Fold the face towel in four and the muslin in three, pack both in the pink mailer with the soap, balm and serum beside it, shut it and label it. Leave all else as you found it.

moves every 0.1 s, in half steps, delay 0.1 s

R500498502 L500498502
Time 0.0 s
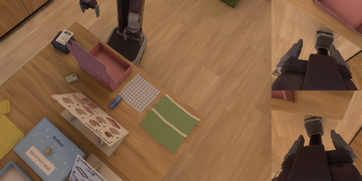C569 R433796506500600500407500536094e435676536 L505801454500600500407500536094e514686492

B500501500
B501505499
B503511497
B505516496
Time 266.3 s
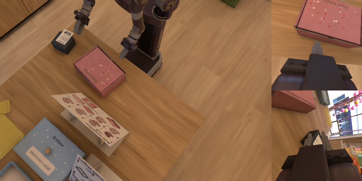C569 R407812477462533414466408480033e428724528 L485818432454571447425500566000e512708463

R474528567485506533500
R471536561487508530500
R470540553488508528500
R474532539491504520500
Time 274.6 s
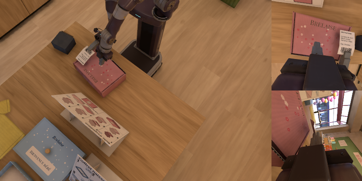C569 R432806440431508428495400494000e473734489 L455799411475595480430497571000e507694453

R568504445502508498500 L437514500510502488500
R561506450502504498500 L446514504509502491500
R547508462502502498500 L460514506505502493500
R534506474 L475512506501500494500
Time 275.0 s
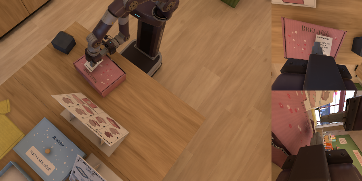C569 R446808427427510433493400493000e486736485 L441803410484598488431497572000e496705449

R521504489 L487506506499500496500
hold
L500498502
hold
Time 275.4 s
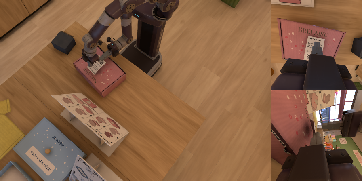C569 R451809424426511433492401493000e490738484 L438804411487599489431499572000e493708449

hold
hold
R498498502
hold
R498498502
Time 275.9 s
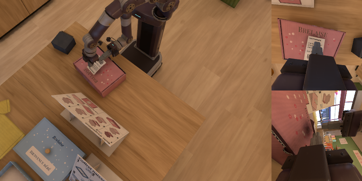C569 R451809424427511433492401493000e490738484 L438804411487598489431499572000e493708449

hold
hold
R501502504
R499506504 L502500502
R499512504500498500500 L500508502
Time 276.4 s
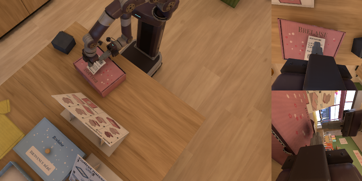C569 R451810424427511433492401493000e489738484 L438804411487598489431499572000e493708449

R499516504502496498500 L500516502
R499516504 L501526504
R501516504504498497500 L501532504
R503516506504500497500 L503538506
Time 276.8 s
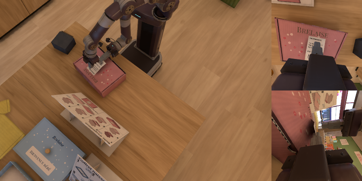C569 R450813424428512432491401492000e489740484 L438809411487598489431499572000e492711449

R505516507503500495500 L503536504
R505512505 L503530504
R503508504 L502520502
L503514504
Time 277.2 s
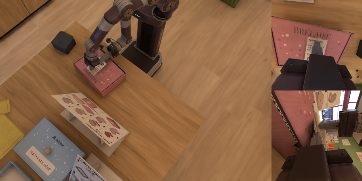C569 R451817425428515432489401489000e489742484 L438817411487598489431499572000e491716448

L503510504
L502508502
L502508502
L500508502
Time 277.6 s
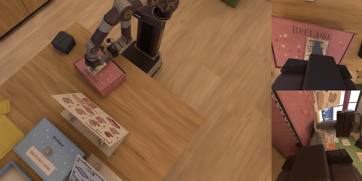C569 R451817425428515432489401489000e489742484 L438819411487598489431499572000e490717447

L500508502
hold
hold
L500500502
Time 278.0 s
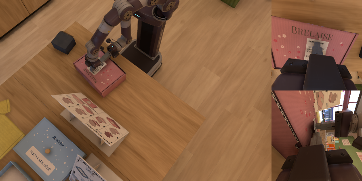C569 R451817425428515432489401489000e489742484 L438821411487598489431499572000e490719447

hold
R502498502500500500514
R503498504500500500506
R500498502500500500494
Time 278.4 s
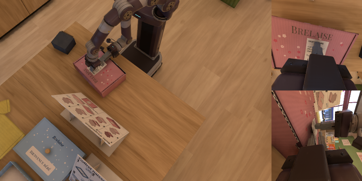C569 R451817425428515432489401489012e489742484 L438821411487598489431499572000e490719447

R500496502
R503496504
R510494513
R517492520
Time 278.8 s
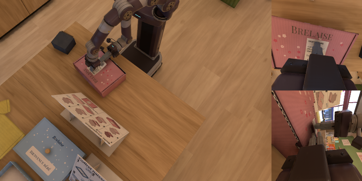C569 R451817425428515432489401489008e490742484 L438821411487598489431499572000e490719447

R522492523
R522494523
R524494523
R522494523
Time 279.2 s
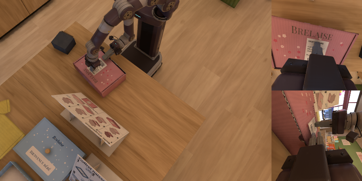C569 R456815430428516432489401489008e493740486 L438821411487598489431499572000e490719447

R513496516
R505496505
hold
hold
R492488515500498500504
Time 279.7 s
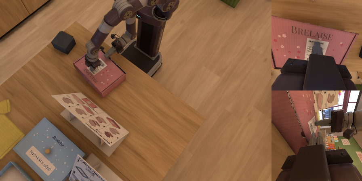C569 R459815432428515432489401489008e496739487 L438821411487598489431499572000e490719447

R483476531500496500512
R464468544500494500500 L500490502
R449468550500492500513 L501482504502500498500
R440472556500492500500 L505482509507500491500
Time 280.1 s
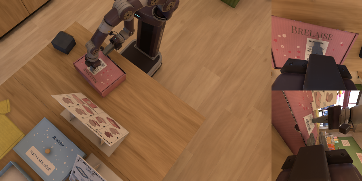C569 R455811438430516430489401489020e493734489 L439820411487598489431499572000e490718447

R438478558500492500513 L515490516514500484500
R436484557500492500500 L526500526514500484500
R438490554500494500519e426490520 L535508533510500488500
R439494552500494500500 L526512524505500493500
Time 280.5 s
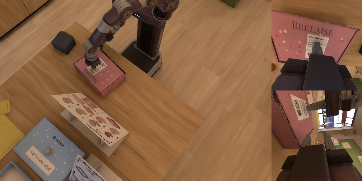C569 R441806449436517425489401487046e480728492 L441818414496600496431500572000e489718447

R443496549500494500520 L510510511
R445500547500494500500e409506516 L503512504
R446502543500494500510 L500512502
R457502533500494500500
